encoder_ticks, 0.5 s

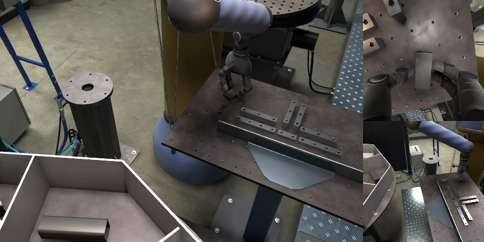R joints 78 9 -130 125 -61 -33 1, 352 -1 2, -1 0 -100, -94 -35 1, 46, tips 0 -35 176, 15 34 178, -15 33 178. Torso joints 868. Camera 1280 -555 904, -66 23 -72, 32 95 1
2930,2152,572,3473,1357,1671,2058,46,0,-35,176,15,34,178,-15,33,178,868

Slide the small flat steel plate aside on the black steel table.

2929,2152,572,3473,1358,1668,2058,20,0,-25,175,15,25,176,-15,25,177,868
